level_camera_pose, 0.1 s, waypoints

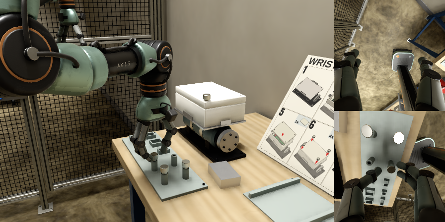R -33 331 618, 0 100 0, -80 0 -60, 33, tips 0 -26 145, 12 24 146, -12 25 147. L -381 142 1144, 0 100 0, 82 0 -57, 126, tips 0 75 145, 12 -74 147, -12 -74 147. Base. Camera 384, 0 34 94, 100 1 0
R492583404500600500420500440033t500500500i500500500m500500500 L405535536500600500582500443126t500500500i500500500m500500500 B500500500

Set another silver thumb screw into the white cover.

R492584404500600499420500440033t500499500i500501500 B501501500
